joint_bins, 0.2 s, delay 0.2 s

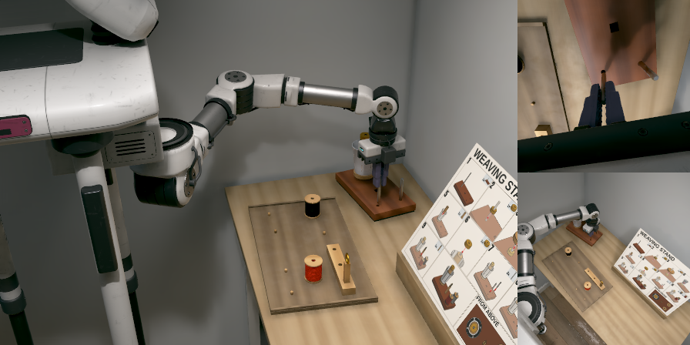R joints -62 97 97 83 83 84 62, 790 208 941, 0 0 -100, 99 13 0, 7. Torso joints 679. Base. Camera 208 -1185 1857, 16 85 -51, 98 -21 -4

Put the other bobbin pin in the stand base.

128 127 129 128 129 127 128 11 128 128 128 128
